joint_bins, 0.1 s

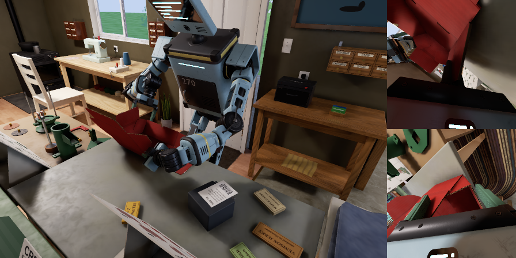R joints 58 36 -53 143 24 -111 -3, 397 -156 894, 53 1 -85, -80 33 -50, 110. L joints 78 18 -48 48 115 -82 118, 583 65 853, -19 -91 -38, 88 0 -47, 2. Torso joints 425. Base. Camera 1112 695 1424, -72 -50 -48, -58 81 2

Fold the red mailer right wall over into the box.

128 129 126 128 124 131 127 255 126 131 128 135 126 131 126 1 128 128 128 128
